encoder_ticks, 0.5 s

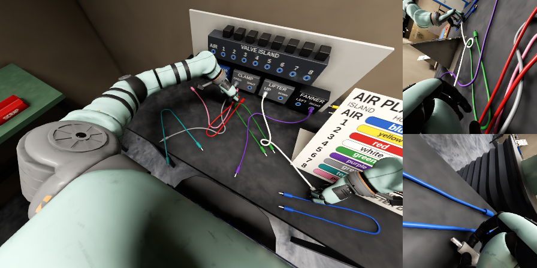R joints 92 74 -123 113 -60 52 29, 331 -255 11, 20 18 -96, -86 50 -9, 2, tips 14 29 90, 16 48 92, 5 38 53. L joints 54 49 -47 80 120 -69 -63, 554 159 54, 33 -11 -94, 18 98 -6, 8, tips 14 -25 90, 15 -54 91, 6 -36 62. Torso joints 275. Base. Head 30 56. Camera 101 35 536, 40 28 -87, 50 -87 -5
3095,2895,645,3332,1370,2642,2375,2,14,29,90,16,48,92,5,38,53,2663,2604,1509,2959,3408,1268,1334,8,14,-25,90,15,-54,91,6,-36,62,275,0,0,2048,2388,2685

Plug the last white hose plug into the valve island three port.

3095,2895,645,3333,1370,2642,2375,0,17,46,79,18,33,83,5,38,53,2660,2555,1502,2893,3395,1266,1280,6,14,-26,90,15,-53,91,5,-36,62,275,0,0,2048,2388,2685
